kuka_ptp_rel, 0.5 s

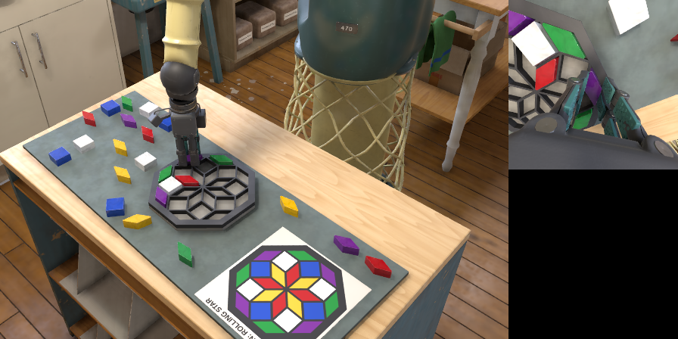R joints 140 8 -3 117 -10 -23 -107, 646 -290 55, -1 1 -100, -95 -32 1, 26. Torso joints 655. Base. Camera 1649 229 987, -71 -25 -66, -32 95 -1

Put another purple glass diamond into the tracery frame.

PTP_REL {A1 -0.22, A2 0.15, A3 0.03, A4 -0.13, A5 -0.04, A6 0.03, A7 -0.05}
GRIP(41.5)
